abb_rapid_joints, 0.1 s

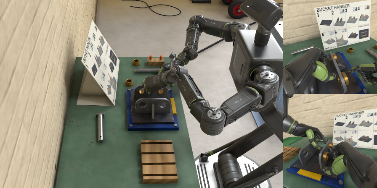R joints 69 56 -88 134 9 -44 121, 438 -39 949, 19 73 -65, 97 -3 25, 31, tips 15 15 124, 15 79 126, 6 43 74, -10 41 66, -21 40 59. L joints 79 38 -77 112 54 -63 89, 512 22 968, 0 -50 -86, -100 -2 1, 29, tips 15 -16 124, 14 -77 125, 6 -43 74, -10 -40 66, -21 -39 59. Torso joints 375. Base. Camera 646 1501 2072, -4 -79 -61, -100 3 3
T_ROB_R: MoveAbsJ [68.5,55.8,-87.9,133.7,9.0,-43.7,120.6], vmax, fine, tool0;
T_ROB_R: g_MoveTo 31.5;
T_ROB_R: Set_thumb [15.1,14.6,124.3];
T_ROB_R: Set_index [15.5,78.7,125.6];
T_ROB_R: Set_middle [6.2,43.5,74.1];
T_ROB_R: Set_ring [-10.1,40.5,65.6];
T_ROB_R: Set_little [-21.2,39.5,59.2];
T_ROB_L: MoveAbsJ [79.1,38.5,-77.1,112.0,53.7,-63.4,88.7], vmax, fine, tool0;
T_ROB_L: g_MoveTo 29.1;
T_ROB_L: Set_thumb [14.9,-16.1,124.2];
T_ROB_L: Set_index [14.5,-77.1,125.3];
T_ROB_L: Set_middle [6.1,-43.3,74.0];
T_ROB_L: Set_ring [-9.7,-40.2,65.9];
T_ROB_L: Set_little [-21.5,-39.4,59.3];
Set_torso [374.8];
Set_base [0.0,0.0,0.0];

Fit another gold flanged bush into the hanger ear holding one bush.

T_ROB_R: MoveAbsJ [68.7,55.2,-87.8,133.6,9.2,-44.1,120.6], vmax, fine, tool0;
T_ROB_R: g_MoveTo 30.8;
T_ROB_R: Set_thumb [15.2,14.0,124.3];
T_ROB_R: Set_index [15.5,78.6,125.7];
T_ROB_R: Set_middle [6.2,43.3,73.7];
T_ROB_R: Set_ring [-10.1,40.6,65.0];
T_ROB_R: Set_little [-21.0,39.7,58.7];
T_ROB_L: MoveAbsJ [79.2,38.2,-77.1,111.9,53.7,-63.6,88.8], vmax, fine, tool0;
T_ROB_L: Set_thumb [14.5,-15.3,124.2];
T_ROB_L: Set_index [14.4,-76.8,125.3];
T_ROB_L: Set_middle [6.1,-43.6,73.5];
T_ROB_L: Set_ring [-9.8,-40.0,65.4];
T_ROB_L: Set_little [-21.2,-39.3,58.7];
Set_base [0.0,-0.1,0.0];
